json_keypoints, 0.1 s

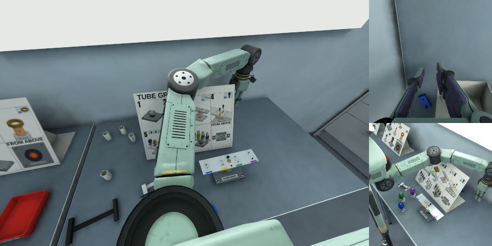R 727 -404 103, 0 0 -100, -100 0 0, 28. Base. Head -12 48. Camera 233 -17 544, 65 -14 -74, -21 -98 0
{"arm": {"points": [727.1, -403.5, 222.9, 751.2, -403.9, 102.8, 702.9, -403.9, 102.9]}, "base": [0.0, 0.0, 0.000], "head": [-0.211, 0.837]}

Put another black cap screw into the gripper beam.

{"arm": {"points": [737.5, -377.0, 219.8, 761.9, -377.5, 99.9, 713.6, -377.6, 99.8]}, "base": [-0.2, 0.0, 0.000], "head": [-0.212, 0.836]}
